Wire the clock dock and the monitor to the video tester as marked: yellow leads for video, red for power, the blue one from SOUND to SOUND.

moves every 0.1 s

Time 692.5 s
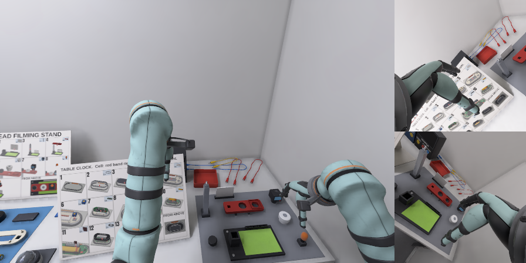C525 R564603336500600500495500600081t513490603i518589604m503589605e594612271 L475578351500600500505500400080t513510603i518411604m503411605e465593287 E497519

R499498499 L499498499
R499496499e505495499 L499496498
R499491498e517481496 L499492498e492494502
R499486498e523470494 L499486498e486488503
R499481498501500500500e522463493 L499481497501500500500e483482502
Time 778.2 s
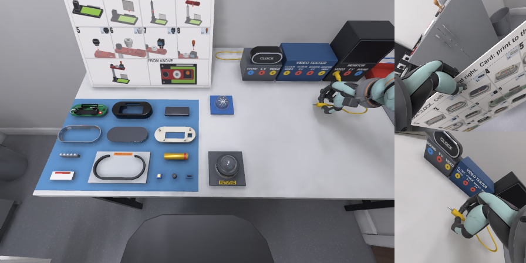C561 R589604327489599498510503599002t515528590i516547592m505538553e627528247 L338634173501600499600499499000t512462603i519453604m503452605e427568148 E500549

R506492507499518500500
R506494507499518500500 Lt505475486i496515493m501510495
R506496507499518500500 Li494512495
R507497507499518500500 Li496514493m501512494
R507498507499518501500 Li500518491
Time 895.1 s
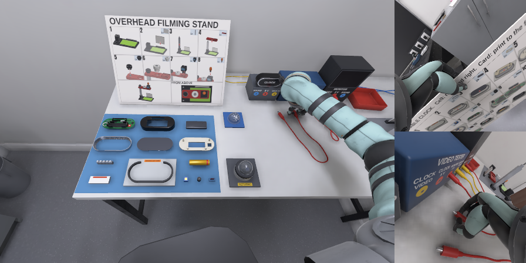C554 R601631365500599515600500501001t511529590i515547592m505538552e605582289 L356640142501600500597499524000t513462604i517452605m503453605e445568135 E486546

Rt501499500
Rt501498500i500502500 Lt504475486m501509495
Rt501498500i500502500
Rt500494500i499507500m500500502
Rt501494501i499507500m500499505
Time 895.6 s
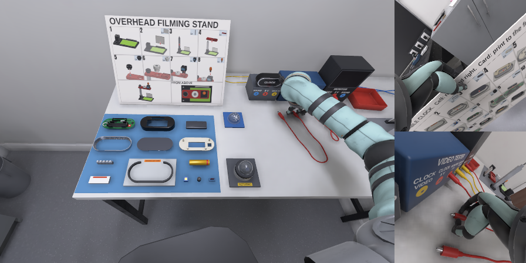C554 R601631365500599515600500501009t512524590i515552592m505538553e605582289 L356640142501600500597499524000t513462604i517452605m503453605e445568135 E486546

Rt501497500
Rt502500500m500500505
Rm500500505
Rm500500505
hold
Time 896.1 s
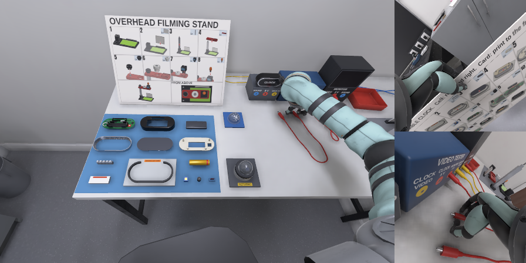C554 R601631365500599515600500501011t514523590i514556592m505537561e605582289 L356640142501600500597499524000t513462604i517452605m503453605e445568135 E486546

R501499497500499499500
R502500495
R502499496
hold
hold
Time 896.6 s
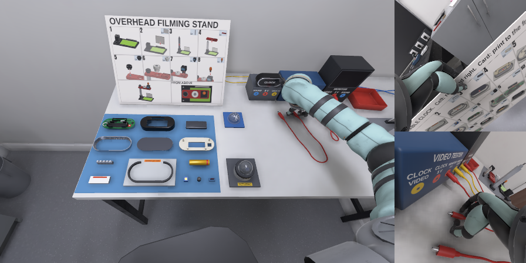C554 R601631364500599515600499502012t514523590i514556592m505537562e606582288 L356640142501600500597499524000t513462604i517452605m503453605e445568135 E486546

hold
hold
R500499500500493500500
R500499499500485500500
R500499498500482500500
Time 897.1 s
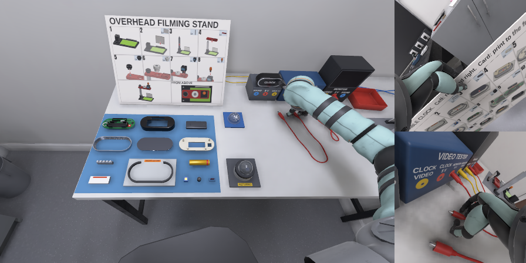C554 R601631364499599514599499516012t514523590i514556592m505537562e609581286 L356640142501600500597499524000t513462604i517452605m503453605e445568134 E486546

R501498499500482501500
R501498499500483501500
R500499499501484501500
R500500500501490500500
R501501500
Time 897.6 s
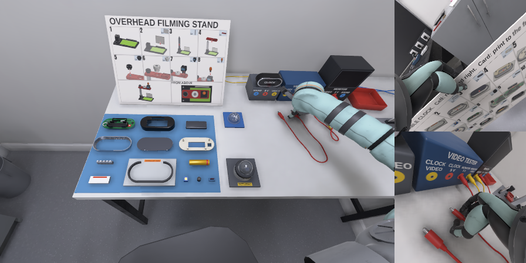C554 R601632364494599514591499541012t514523590i514556592m505537562e614577281 L356640142501600500597499524000t513462604i517452605m503453605e445568135 E486546

hold
R500500500500500501500
hold
hold
hold
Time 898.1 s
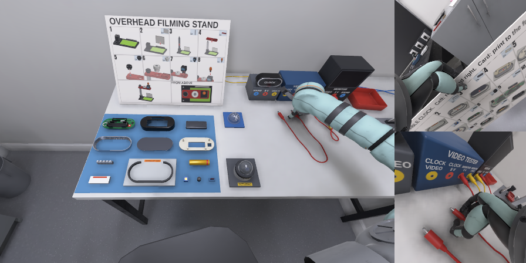C554 R601632364494599514591500541011t514523590i514556592m505537562e614577281 L356640142501600500597499524000t513462604i517452605m503453605e445568135 E486546

hold
hold
hold
hold
Rt501505500i501495500
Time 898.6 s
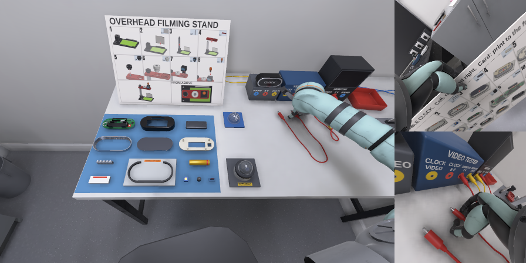C554 R601632364494599514591500541011t514523590i514556592m505537562e614577281 L356640142501600500597499524000t513462604i517452605m503453605e445568135 E486546

R500500500
Ri500495500
Rt500502500i500495500
Ri500495500
Rt500501500i501497500
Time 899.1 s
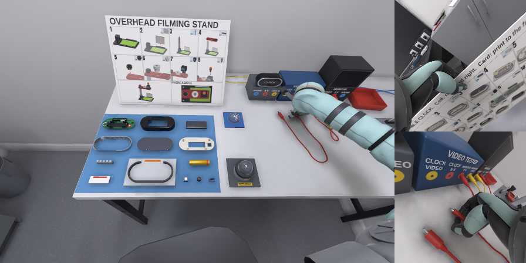C554 R601632364494599514591500541003t515527590i515549592m505537562e614577281 L356640142501600500597499524000t513462604i517452605m503453605e445568135 E486546

Rt500499499i500499499
Rt500502498i500497498m500500498
Rt501504498i501495497m500500497
Ri501496498
Rt501505498i501495498m500500497
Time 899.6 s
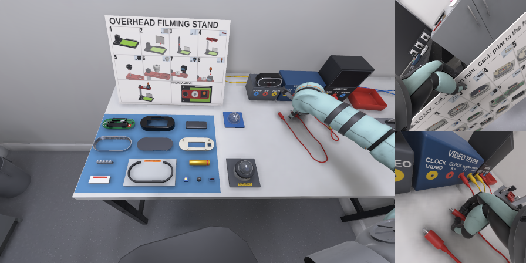C554 R601632364494599514591500541002t515527589i516548591m505537559e614577281 L356640142501600500597499524000t513462604i517452605m503453605e445568135 E486546

hold
Rt500503499i500497499m500500497
Rt500502500i500498500
Rm500500498
R500496499
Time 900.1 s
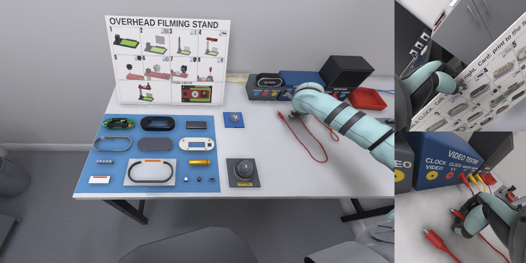C554 R601632364494599514591500541003t515527590i515548592m505537556e614577281 L356640142501600500597499524000t513462604i517452605m503453605e445568135 E486546

R500491499
R500485499500501500500
R500480499500502500500
R500476501500505500500
R501472502499509500500
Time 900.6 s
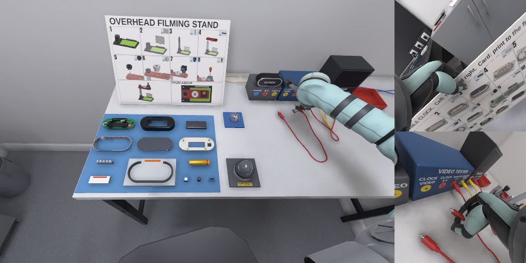C554 R601623364495599514593500536003t515527590i515548592m505537555e615574281 L356640142501600500597499524000t513462604i517452605m503453605e445568135 E486546

R502475503499513500500
R503485504500516499500i501497498
R504497507500517499500 Lt503475486
R504506512500516500500
R502511516500513500500
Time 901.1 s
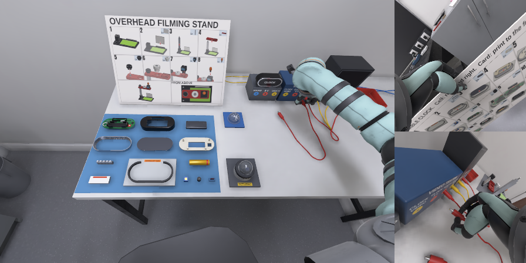C554 R603620368499599515600500507003t515527590i516548591m505537555e609575289 L356640142501600500597499524000t512462604i517452605m503452605e445568135 E486546

R501512517500508499500t500503499
R500509514500504499500t500504498i500496498m500500499
R500504506
Rt501505498i501495498m500501498
Rt501503499i501497499
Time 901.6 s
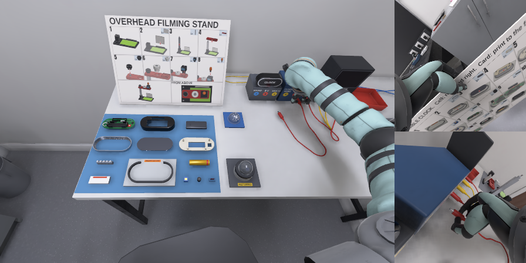C554 R603623373500599514600499502003t515528590i516548591m505538554e603577295 L356640142501600500597499524000t512462604i517452605m503452605e445568134 E486546

Rt500502500i500498499m500501500
Rt500502500m500499501
R500499500m500499502
R501499502503499500500
R501500504505499500500
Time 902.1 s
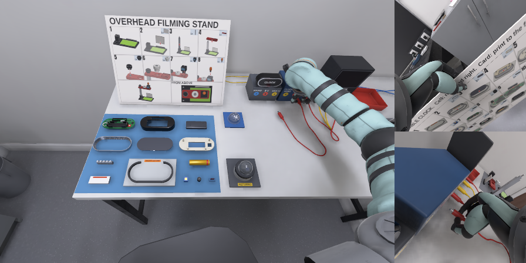C554 R604624374500599517600499502003t515527590i515548592m505537555e603577294 L356640142501600500597499524000t512462604i517452605m503452605e445568134 E486546

R501500504506499501500
R501500504506499501500
R500499504506499500500
R499499504504500500500
R500499504
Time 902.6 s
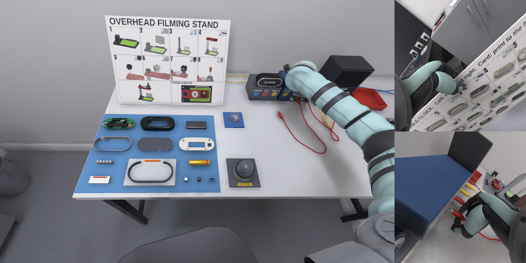C554 R604624376500597526600500503003t515527590i515548592m505537555e604578293 L356640142501600500597499524000t512462604i517452605m503452605e445568135 E486546

R500499504
R500499504
R500498504
R500498504
R500499503
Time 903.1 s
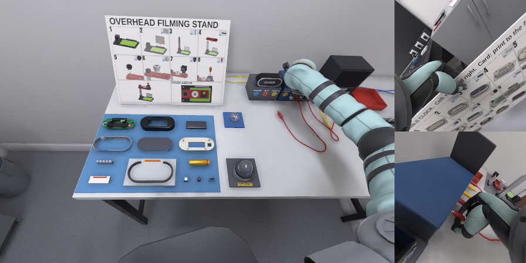C554 R604624379500597526600500503003t514527590i515548591m505537555e602578295 L356640142501600500597499524000t512462604i517452605m503452605e445568135 E486546

R500499501t501502499m500500501
hold
hold
Rt501503499m500500499
R500498502t502506497i501494497
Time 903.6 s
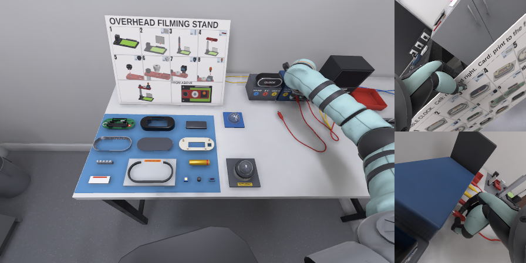C554 R604624379500597526600500503002t515528590i515548591m506537556e602578295 L356640142501600500597499524000t512462604i517452605m503452605e445568135 E486546

R500498504t502510495i502490495
R500499505t502513494i502488493m500501499
R500498506t503513493i503488492m500501498
R500498508i502488492
R499499509t504514493i502486492
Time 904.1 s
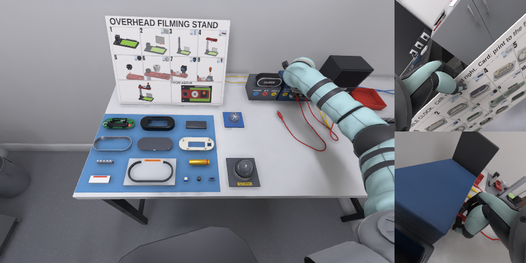C554 R604624382500597526600500503000t513529589i516547591m506538553e600578298 L356640142501600500597499524000t512462604i517452605m503452605e445568135 E486546

R499499509
hold
R500500505
R500500500
R500500497
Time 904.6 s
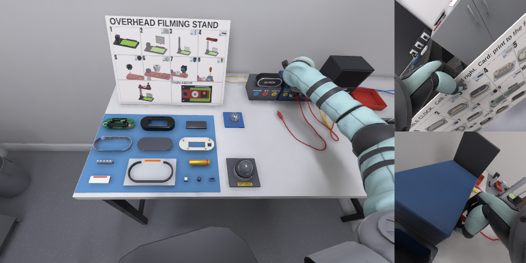C554 R604624382500596526600500503000t513529590i516546591m506538553e599578297 L356640142501600500597499524000t512462604i517452605m503452605e445568135 E486546

R500500497t503514493i503486491m500500499
R500499497
hold
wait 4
R500498499
hold
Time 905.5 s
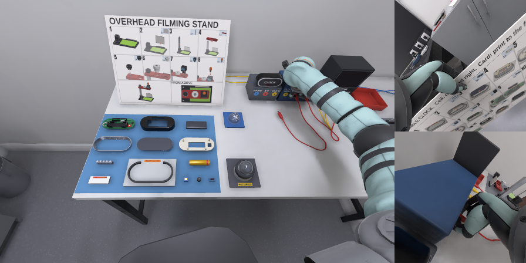C554 R603624381499597526600500503000t514529590i516546591m506538552e600578297 L356640142501600500597499524000t512462604i517452605m503452605e445568134 E486546

hold
hold
R500498499
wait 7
Rt501511494i502488493
Rt500504498i501495498
Rt500499500i499500500
Rt500499500i499501500
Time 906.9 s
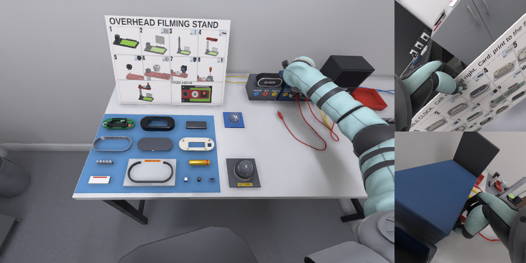C554 R604624381500597526600500503003t514528590i515548592m506538552e600578297 L356640142501600500597499524000t512462604i517452605m503452605e445568134 E486546

Rt500498500i500502500
Ri500502499
Rt500495500i500506499m500500501
Rt500494500i499509499m500499505
Rt500496500i499506500m500498506
Rt501499500m500499506
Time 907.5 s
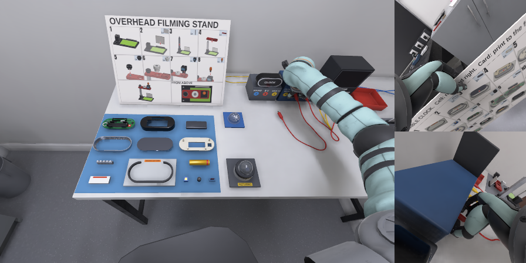C554 R603624381500597526600500503011t513522590i515555591m506537556e600578297 L356640142501600500597499524000t512462604i517452605m503452605e445568134 E486546

R501498499i499503501m500500505
R501494494
R501488489m500500503
R501479487
R501471488t500500501i500499500
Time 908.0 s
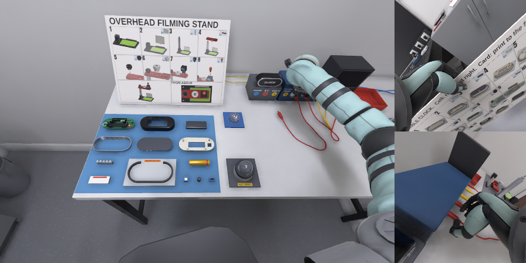C554 R603620378500597526600499503012t514522590i514558592m506536562e604576294 L356640142501600500597499524000t512462604i517452605m503452605e445568134 E486546

R501463490
R501457492
R502457487
R503461481
R503475486
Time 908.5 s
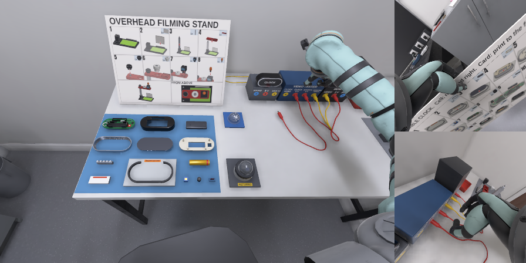C554 R605598370500596527600499503012t514522591i514557592m506536562e611568290 L356640142501600500597499524000t512462604i517452605m503452605e445568134 E486546

R501490494
hold
R500499501
hold
hold
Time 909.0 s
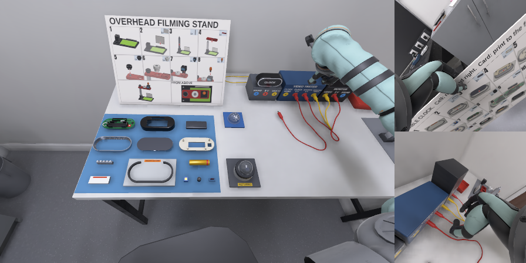C554 R605596369500597526600500503012t514522591i514557592m506536562e611567290 L356640142501600500597499524000t512462604i517452605m503452605e445568134 E486546

B498493506
B496480517
B494467529
B492455538
B490447545
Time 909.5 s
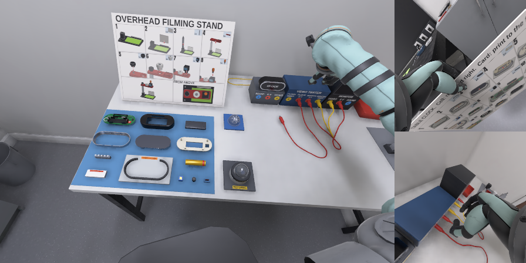C554 R606596369500597526600499503012t514522591i514557592m506536562e613567290 L357640142502600500597498524000t512462604i517452605m503452605e448568135 E486546

B489443549
B490444548
B491450543
B492459536
B494471525
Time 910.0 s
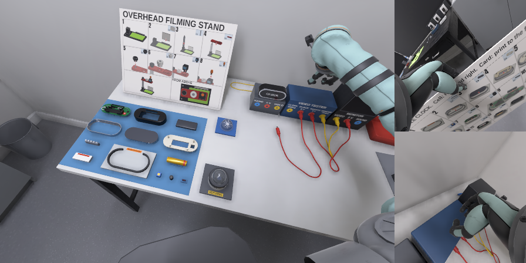C554 R604596369499597526600500503012t514522591i514557592m506536562e610567290 L355639142501600500597499524000t512462604i517452605m503452605e443568135 E486546

B497485513
hold
hold
hold
hold
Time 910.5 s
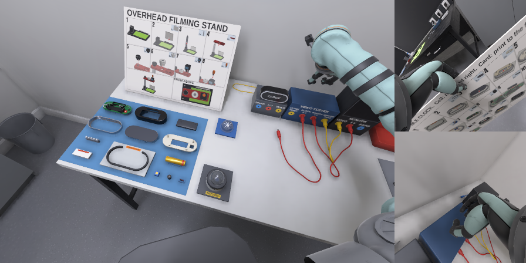C554 R605595369500597526600499503012t514522591i514557592m506536562e612567290 L356640142502600500597498524000t512462604i517452605m503452605e446568135 E486546

hold
hold
hold
hold
R499492499
